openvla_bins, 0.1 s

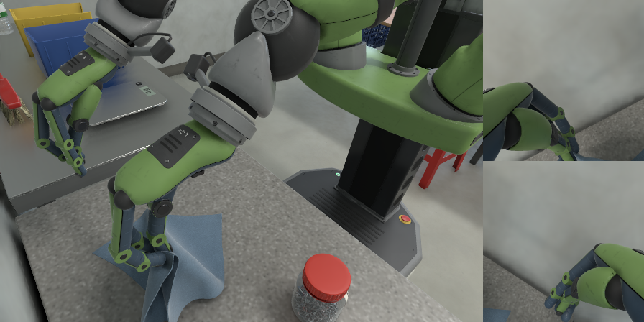R -234 -5 456, -17 83 54, -72 27 -64, 0, tips 15 49 143, 30 51 151, 4 43 142. L -93 96 340, -17 83 53, 72 -27 64, 0, tips 14 -32 146, 25 -42 143, 6 -43 144. Camera 1238, 4 -77 -64

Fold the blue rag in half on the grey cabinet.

133 131 130 130 141 132 8 128 121 128 128 131 128 126 133 128 128 128 128 128 130 130 0 128 128 128 128 128 128 128 128 128
